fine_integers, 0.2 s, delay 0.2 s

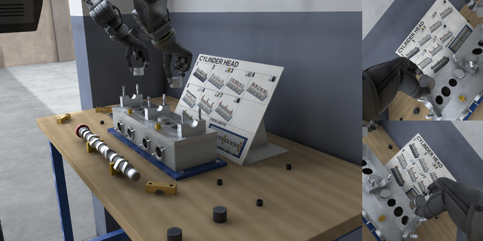R 441 -216 244, 0 0 -100, 96 27 0, 18, tips 14 18 105, 13 58 105, 6 38 52, -8 36 47, -18 35 43. L 438 28 244, 0 0 -100, -97 25 0, 17, tips 13 -18 104, 13 -58 105, 5 -37 53, -9 -36 47, -18 -35 42. Base. Camera -74 -1106 442, 49 82 -30, 85 -52 -3
44117,-21638,24389,-18985,-24994,-25,1767,1361,1801,10451,1298,5828,10534,567,3830,5244,-812,3573,4681,-1847,3524,4282,43821,2794,24407,19236,-24833,0,1735,1265,-1769,10443,1313,-5795,10520,513,-3733,5303,-865,-3570,4677,-1824,-3495,4236,0,0,0

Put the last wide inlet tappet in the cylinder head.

44243,-21601,14676,-19109,-24977,64,257,1734,5211,9137,1794,2626,9124,569,3833,5237,-820,3544,4707,-1811,3485,4319,44027,2897,14681,19206,-24876,79,188,1614,-5069,9140,1864,-2608,9042,515,-3736,5296,-876,-3589,4650,-1789,-3496,4235,-5,-15,-3
